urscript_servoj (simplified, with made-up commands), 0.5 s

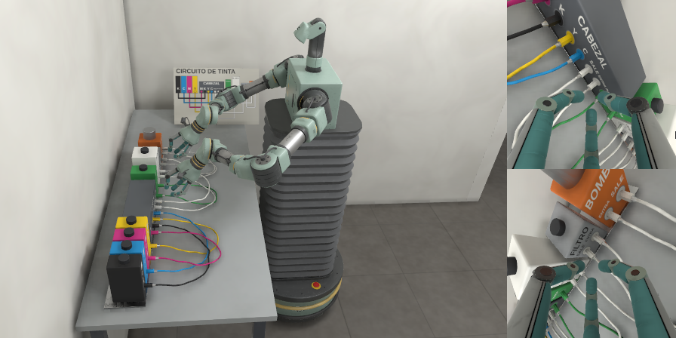R joints 60 10 -71 95 59 -113 -72, 605 11 114, 64 0 -76, -76 0 -64, 25, tips 0 -20 147, 18 10 147, -18 10 147. L joints 71 54 -86 108 59 -73 -93, 604 287 115, 65 0 -76, 76 0 65, 25, tips 0 20 147, 19 -10 147, -18 -10 147. Torso joints 431. Base. Camera 474 1721 1181, -11 -82 -56, -99 10 4
right: servoj([1.0454, 0.1658, -1.2344, 1.6576, 1.0275, -1.9781, -1.2604])
right: rq_move(210)
right: set_thumb([0.000, -0.020, 0.147])
right: set_index([0.018, 0.010, 0.147])
right: set_middle([-0.018, 0.010, 0.147])
left: servoj([1.2423, 0.9400, -1.5063, 1.8907, 1.0353, -1.2776, -1.6235])
left: rq_move(210)
left: set_thumb([0.000, 0.020, 0.147])
left: set_index([0.019, -0.010, 0.147])
left: set_middle([-0.018, -0.010, 0.147])
set_torso([0.431])
set_base([0.000, 0.000, 0.0000])

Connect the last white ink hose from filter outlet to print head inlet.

right: servoj([1.0466, 0.1651, -1.2324, 1.6596, 1.0365, -1.9887, -1.2553])
right: rq_move(213)
right: set_index([0.018, 0.011, 0.147])
right: set_middle([-0.017, 0.010, 0.147])
left: servoj([1.2435, 0.9407, -1.5068, 1.8918, 1.0387, -1.2795, -1.6246])
left: rq_move(212)
left: set_thumb([0.000, 0.020, 0.146])
left: set_index([0.017, -0.010, 0.146])
left: set_middle([-0.017, -0.010, 0.147])
